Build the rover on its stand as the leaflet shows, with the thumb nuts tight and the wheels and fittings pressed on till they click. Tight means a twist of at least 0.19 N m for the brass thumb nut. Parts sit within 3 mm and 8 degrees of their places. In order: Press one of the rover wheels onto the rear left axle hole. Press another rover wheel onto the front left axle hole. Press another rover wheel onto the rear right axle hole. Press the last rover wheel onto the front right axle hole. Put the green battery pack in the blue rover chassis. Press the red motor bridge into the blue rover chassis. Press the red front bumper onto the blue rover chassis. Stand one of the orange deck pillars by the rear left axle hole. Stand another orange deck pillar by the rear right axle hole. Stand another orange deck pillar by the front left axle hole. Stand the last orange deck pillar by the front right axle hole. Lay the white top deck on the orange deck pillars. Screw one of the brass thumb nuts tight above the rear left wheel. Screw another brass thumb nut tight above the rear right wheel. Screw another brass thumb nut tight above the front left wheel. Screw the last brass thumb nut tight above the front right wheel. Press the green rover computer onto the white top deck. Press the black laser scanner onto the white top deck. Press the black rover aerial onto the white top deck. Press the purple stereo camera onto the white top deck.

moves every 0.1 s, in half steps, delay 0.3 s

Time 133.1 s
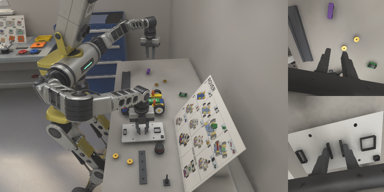C536 R494684427500600499600500504033e447605378 L507647549500600500596500471026e465615603

R501472504
R501442514
R502426537
R505424560e518460535
R508428573e525458547
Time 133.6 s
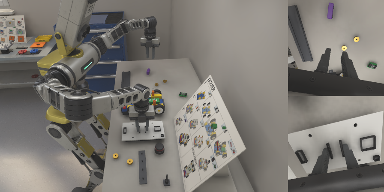C536 R494677428500600499600500504033e446602379 L507647549500600500596500471026e465615603

R507436582e527462553
R507450587502500499500e531468560
R509462593
R508476596
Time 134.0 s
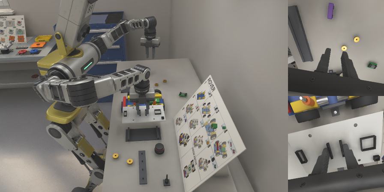C536 R495662444500600499600500504033e451593389 L507647549500600500596500471026e465615603

R507490595
R505510570
R504526540
R503522516
